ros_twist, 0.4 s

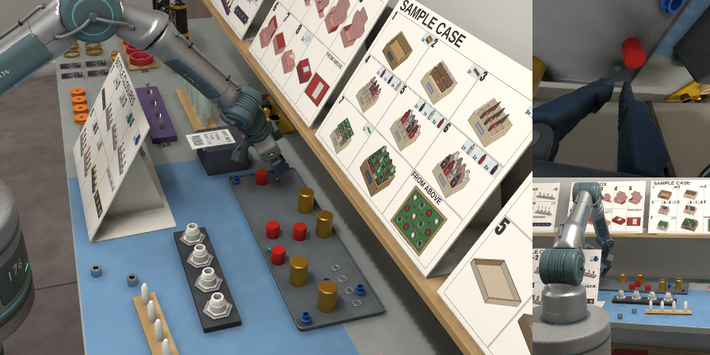R 709 343 61, 35 44 -83, -41 87 29, 13. Base. Camera 713 -993 881, -2 84 -54, 100 4 2

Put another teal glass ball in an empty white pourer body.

twist: {linear: {x: 0.003, y: 0.004, z: -0.005}, angular: {x: 0.00, y: 0.00, z: -0.01}}
gripper: {position: 0.013}
cmd_vel: {linear: {x: 0.000, y: 0.000}, angular: {z: 0.000}}
